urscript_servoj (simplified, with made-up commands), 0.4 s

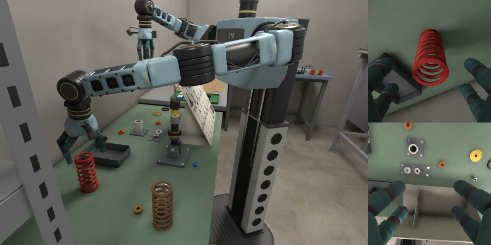R joints 128 81 -106 119 -75 105 -28, 378 -341 389, 0 0 -100, -39 -92 0, 57, tips 19 -36 131, 19 37 131, -19 37 131, -19 -37 131. L joints 81 10 -96 34 -80 69 48, 645 112 161, 9 -19 -98, 90 43 -1, 82, tips 19 49 131, 19 -49 131, -19 -49 131, -19 49 131. Torso joints 740. Base. Camera 522 731 511, -29 -87 -40, -95 30 3
right: servoj([2.2254, 1.4113, -1.8566, 2.0745, -1.3090, 1.8340, -0.4923])
right: rq_move(126)
right: set_thumb([0.019, -0.036, 0.131])
right: set_index([0.019, 0.037, 0.131])
right: set_middle([-0.019, 0.037, 0.131])
right: set_ring([-0.019, -0.037, 0.131])
left: servoj([1.4067, 0.1689, -1.6766, 0.5918, -1.4002, 1.2023, 0.8336])
left: rq_move(69)
left: set_thumb([0.019, 0.049, 0.131])
left: set_index([0.019, -0.049, 0.131])
left: set_middle([-0.019, -0.049, 0.131])
left: set_ring([-0.019, 0.049, 0.131])
set_torso([0.740])
set_base([0.000, 0.000, 0.0000])

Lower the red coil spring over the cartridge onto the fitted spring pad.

right: rq_move(125)
right: set_ring([-0.019, -0.036, 0.131])
left: servoj([1.3916, 0.1635, -1.6786, 0.5805, -1.4040, 1.1794, 0.8414])
left: rq_move(67)
set_base([0.000, 0.000, 0.0002])
